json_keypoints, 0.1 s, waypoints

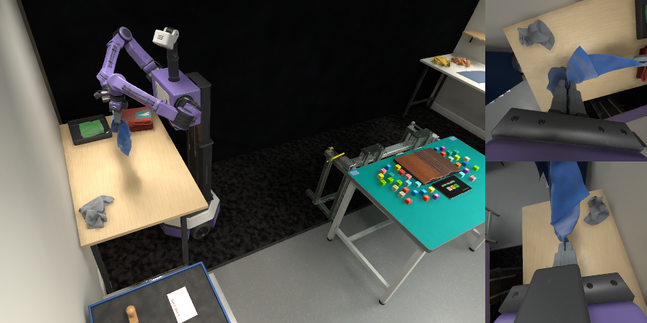R 421 22 1192, 10 69 -72, 99 -14 0, 2. L 455 218 1273, 11 -8 -99, -55 -84 1, 8. Base. Camera 761 1651 2219, -47 -60 -65, -83 56 8
{"right": {"points": [409.5, -60.5, 1278.0, 410.2, 23.9, 1192.1, 431.9, 21.0, 1192.1]}, "left": {"points": [442.0, 227.4, 1392.1, 447.6, 206.3, 1273.3, 462.9, 229.6, 1273.2]}, "base": [0.0, 0.0, 0.000]}

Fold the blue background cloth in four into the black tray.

{"right": {"points": [406.5, -52.9, 1314.0, 404.7, 9.1, 1210.8, 425.0, 6.5, 1210.9]}, "left": {"points": [440.1, 238.0, 1368.8, 450.1, 214.2, 1251.0, 465.3, 232.9, 1250.9]}, "base": [0.0, 0.0, 0.001]}
